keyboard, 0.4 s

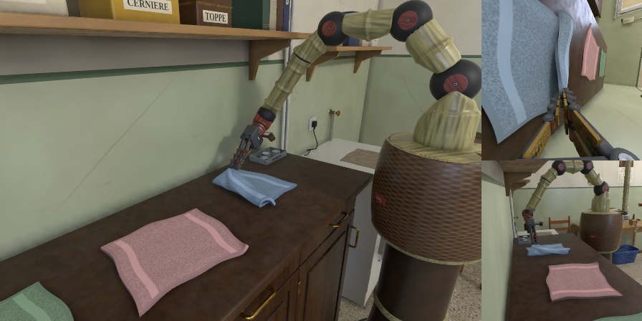R -22 427 1049, -47 58 -67, -30 -82 -49, 4. Camera 493, 0 36 93, 100 1 0

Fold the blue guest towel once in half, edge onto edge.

> d24 f17 w64 k2 j1 x4
